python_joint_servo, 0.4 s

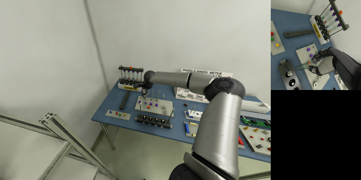R joints 140 51 29 94 -79 -57 50, 530 -286 1054, -25 8 -97, 91 -32 -26, 15, tips 13 25 104, 20 52 105, 5 53 105, -8 36 48. Torso joints 826. Base. Head -24 40. Camera 128 -37 1509, 70 -31 -64, -41 -91 0
arm.servo_j([2.441, 0.883, 0.513, 1.648, -1.371, -0.994, 0.871])
arm.gripper.move(0.015)
arm.move_thumb(0.013, 0.025, 0.104)
arm.move_index(0.020, 0.052, 0.105)
arm.move_middle(0.005, 0.053, 0.105)
arm.move_ring(-0.008, 0.036, 0.048)
torso.move(0.826)
base.move(0.000, 0.000, 0.000)
head.move(-0.420, 0.696)

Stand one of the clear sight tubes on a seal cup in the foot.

arm.servo_j([2.447, 0.917, 0.475, 1.734, -1.372, -0.982, 0.881])
arm.gripper.move(0.000)
arm.move_thumb(0.014, 0.033, 0.102)
arm.move_index(0.019, 0.049, 0.104)
arm.move_middle(0.005, 0.049, 0.104)
